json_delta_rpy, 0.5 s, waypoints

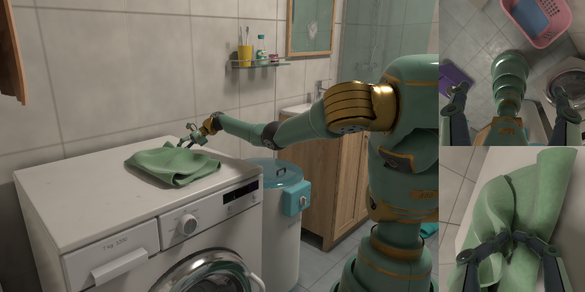R -264 -617 883, 39 -79 -47, -70 8 -71, 3, tips 0 -9 94, 0 5 93. L 358 -4 1021, 0 0 -100, 0 -100 0, 83, tips 0 50 96, 0 -49 97. Camera 711 -394 1204, -95 -8 -30, -7 100 -3

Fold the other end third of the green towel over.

{"right": {"position": {"x": 5.2, "y": -1.2, "z": 3.8}, "rotation": {"roll": -0.5, "pitch": -2.9, "yaw": -2.1}, "grip": 0.00, "thumb": {"thumb_x": 0.0, "thumb_y": 23.5, "thumb_z": -15.6}, "index": {"index_x": 0.0, "index_y": -29.5, "index_z": -24.9}}, "left": {"position": {"x": -0.1, "y": 0.2, "z": 0.2}, "rotation": {"roll": -0.1, "pitch": -0.1, "yaw": 0.0}}}
